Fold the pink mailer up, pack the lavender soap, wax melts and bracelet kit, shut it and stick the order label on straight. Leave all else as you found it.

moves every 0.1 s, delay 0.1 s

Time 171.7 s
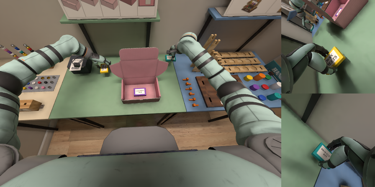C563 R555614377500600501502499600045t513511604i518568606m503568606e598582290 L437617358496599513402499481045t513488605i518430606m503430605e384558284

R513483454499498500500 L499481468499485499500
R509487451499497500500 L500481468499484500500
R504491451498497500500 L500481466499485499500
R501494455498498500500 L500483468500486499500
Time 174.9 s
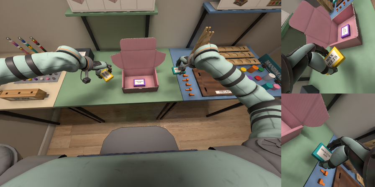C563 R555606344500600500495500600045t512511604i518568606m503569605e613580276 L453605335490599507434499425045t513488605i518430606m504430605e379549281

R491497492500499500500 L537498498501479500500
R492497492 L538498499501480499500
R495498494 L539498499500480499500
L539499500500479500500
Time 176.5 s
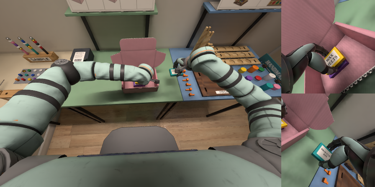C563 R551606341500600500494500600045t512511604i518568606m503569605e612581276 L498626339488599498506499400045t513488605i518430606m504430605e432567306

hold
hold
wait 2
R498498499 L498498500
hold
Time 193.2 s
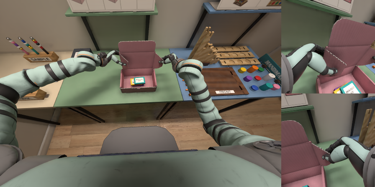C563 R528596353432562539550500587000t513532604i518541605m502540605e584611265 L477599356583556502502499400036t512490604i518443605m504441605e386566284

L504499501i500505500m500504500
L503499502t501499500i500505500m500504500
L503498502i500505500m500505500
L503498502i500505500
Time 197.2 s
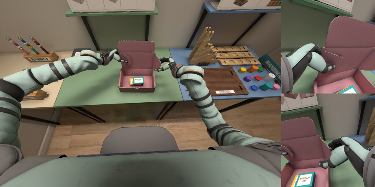C563 R527597345424559526532500595045t513511604i519569605m503568605e592610260 L478599359583555502503499400002t513477603i518463604m504462603e388566286

R526500511500486500500i499498500
R522499518500485500500
R515498524500486501500
R506497527500489501500
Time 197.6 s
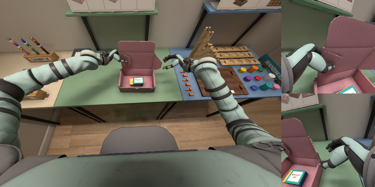C563 R535597351420559510513500599044t513511605i518568605m503568605e605598265 L478600359583555502503499400002t513477603i518463604m504462603e388566286

R497498526500491500500 Lt501468485i496520487m501512492
R488499518500493500500
R482500509500495500500
R482501500500497500500
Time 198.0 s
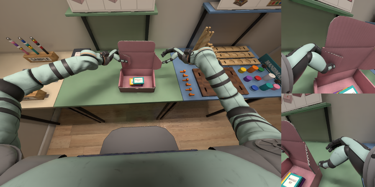C563 R529597359419558500500500600044t513511605i518568605m503568605e602595274 L478599359583555502503499400002t513477603i518463604m504462603e388566286

R484502493
R486501492
R487500493
R488499496 Lt500468485m501513490
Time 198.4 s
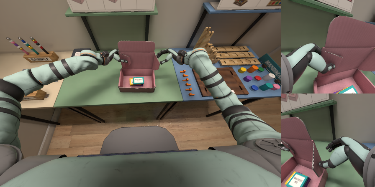C563 R524598357419559500500500600044t512511604i518568605m503568605e599597275 L478599359583555502502499400002t513477603i518463604m504462603e388566286

R488498498
R488498500
R488499501t502501500
R490500502
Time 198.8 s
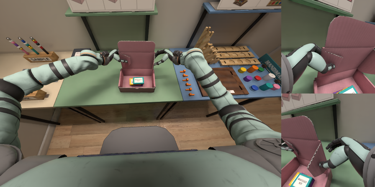C563 R519598357419559500500500600045t511510604i518568605m503568605e596598277 L478599359583555502503499400002t512477603i518463604m504462602e388566286

R492500502e490504504 Li497519488
Rt502502500
hold
R499499500t502502500
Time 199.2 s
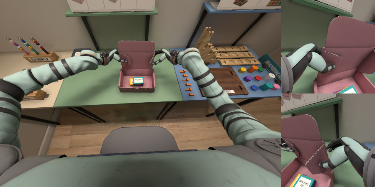C563 R517598357419559500500500600045t512510604i518568605m503568605e594599278 L478599359583555502503499400002t512477603i517463604m504462602e388566286

hold
Rt503503500
hold
R499499499t502504500i500497500m500497500
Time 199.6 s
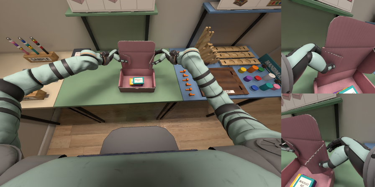C563 R517598357419559500500500600044t513511604i518568605m503568605e594599278 L478599359583555502503499400002t512477603i517463604m504462602e388566286

R497500494500502502500t500501500i500495500m500495500
R494501490500503503500i500495500m500495500
R492501492t500499500i500495500m500495500
R492500497500501501500i500495500m500495500
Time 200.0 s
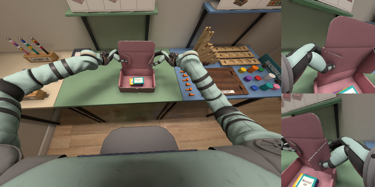C563 R514599355417556502503500600037t512512604i518562605m503561605e593601275 L478599359583555502502499400002t512477603i517463604m504462602e388566286

R493499500i500495500m500495500
R493499501i500495500m500495500 Lm501514489
R494498501i500494500m500495500
R496498501i500494500m500495500
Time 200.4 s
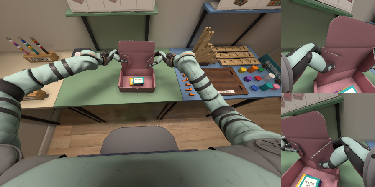C563 R512599355417556502503500600033t511511604i518556606m503556605e591602276 L478599359583555502502499400002t512477603i517463604m504462602e388566286

R497499502i500494500m500495500
R498499502i500494500m500495500 Li497518489
R498499502i500494500m500495500
R498500502m500495500
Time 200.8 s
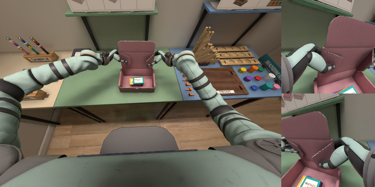C563 R511599356417556502503500600027t511510604i518550606m503550605e590602277 L478599359583555502502499400002t512477603i518463604m504462602e388566286

R499500502i500500499m500495500
Rt501504500i500498499m500499499
R500499501t502519498i499489496m501496498
R500498501t503534491i499480491m501492495
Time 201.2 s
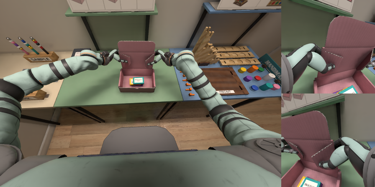C563 R511599357417556502503500600021t512513604i517546605m503547605e589601278 L478599359583555502502499400002t512477603i518463604m504462602e388566286

R500498501t504541485i498476487m501488494
Rt503529488i499478487m500489494
Ri498476487m500490496
Rt501518493i498481491m500493498 Lt500468485i497517490m501515488
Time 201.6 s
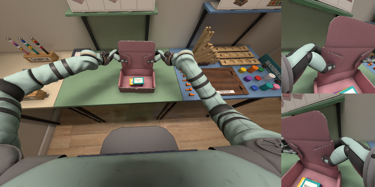C563 R511599358417556502503500600002t513526603i517540604m502541603e589601278 L479599359583555502502499400002t512477603i518463604m504462602e388566286

Rt501514496i499486494m501495499 Lt499474490i498513493m501512491
R500498497t500505499i499496498m500499499 L501501499t499491498i499504498m500504497
R500498496500501500500t500501499i500501499m500501499 L500499498500500501500t500501500i500499500m500499500
Rt500500499i500503499m500502499 L499498496500503502500t500501500m500499500
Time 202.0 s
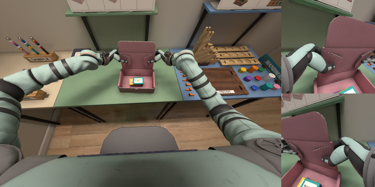C563 R511599357417556503504500600004t512525603i517541604m503542603e589602277 L478599358583556501502499400004t512478604i517462604m503461603e388566286

R500498498t500499499m500503499 L496497495500505502500t500501500i500499501m501499500
Rt500499500i500503500 L493496496500503504500t500502500i500499501m500498500
R501498498t500496500i500507500m499508500 L493496497501501506500t500504499i500494500m500492500
R505499496t500490501i500518500m499514501 L492496496501501508500t500508500i501481499m500482501
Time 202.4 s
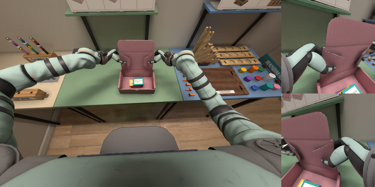C563 R511598356417556503504500600013t512521603i517546604m503546603e590602277 L476599357580561498498500400012t512482604i518458605m503457603e386559286

R509499494t501488501i500521500m500520502 L491497496500502509500t501511500i501475497m500480501e498479503
R512498494t501489501m501512502 L489498497500505509500t501510501i499477497m500486502
R514498496t501492500i501504501 L487498497500509509500i499491500
R518499498 L485498499500512509500t500500501i499501502m500498501
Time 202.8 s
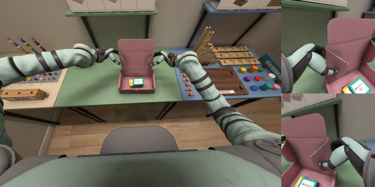C563 R517598355417556503504500600044t513508604i518565605m503563605e594601274 L470599356569572491488499401045t513494604i518433604m503438605e385548287

R522499498t500501500i500496501 L484498502501515508500t500495500
R523499498t499504500i500498500 L484498503502519506500t500493500
R522496498501500499500t499506500 L484499502503523504500t500493500
R514483500505501495500t500506500 L490500502508523503500t500494500
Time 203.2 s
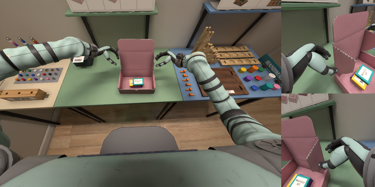C563 R527597354418557504504499600039t512511604i518562605m503563605e600598271 L462599357557578475459501409037t513487605i517437605m503438605e385551287

R505467502510501490500t500506500 L497502503515520502500
R501461504512501488500e501485519 L499504503518517501500
R500460506512502488500e499484521 L499505503518517501500
R500459506511502488500e500481522 L500505504518517502500
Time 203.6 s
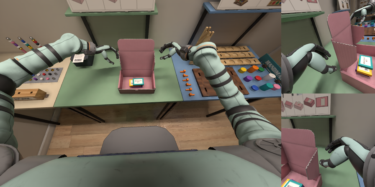C563 R528583357428568516505483598034t513516604i518562605m503563605e602592277 L461601359550584481438520424034t513484605i517437605m503438605e388561287

R501461504511501488500 L501504504518517502500
R502476501507501492500 L501505504518517502500
R501491499 L500505503518517502500
L500505503518517502500
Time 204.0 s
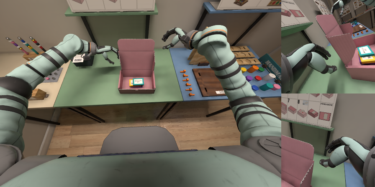C563 R528573358437574524504472596034t513516604i518562605m503563605e603586282 L461604362544590494419537455034t513484605i517437605m503438605e393569289

L500505503516515501500
L500503501510509501500
hold
hold
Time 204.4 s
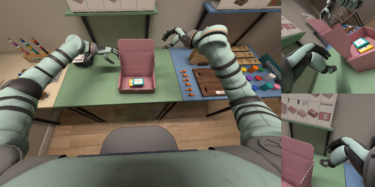C563 R528573358437574524504473596034t513516604i518562605m503563605e603586282 L461606363543590500414541469034t513484605i517437605m503438605e396572290

L500498499500500500500
hold
hold
R484500499504501495500t500496500i500504500m500503500 L512511498498509499500
